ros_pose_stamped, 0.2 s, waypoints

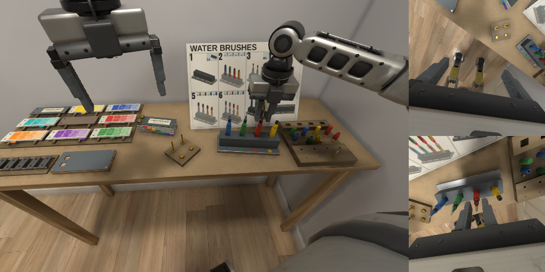R 406 -355 132, 0 0 -100, -47 -88 0, 22. L 403 -15 292, 0 0 -100, 0 -100 0, 110. Camera 114 -33 448, 65 -29 -71, -41 -91 0
right_pose: {position: {x: 0.4058, y: -0.3555, z: 0.1317}, orientation: {x: 0.971, y: -0.241, z: 0.000, w: 0.000}}
right_gripper: {position: 0.0217}
left_pose: {position: {x: 0.4031, y: -0.0154, z: 0.2922}, orientation: {x: 1.000, y: 0.000, z: 0.000, w: 0.000}}
left_gripper: {position: 0.1100}

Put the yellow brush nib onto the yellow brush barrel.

right_pose: {position: {x: 0.4054, y: -0.3564, z: 0.1487}, orientation: {x: 0.971, y: -0.241, z: 0.000, w: 0.000}}
left_pose: {position: {x: 0.4030, y: -0.0156, z: 0.2922}, orientation: {x: 1.000, y: 0.001, z: 0.000, w: 0.000}}
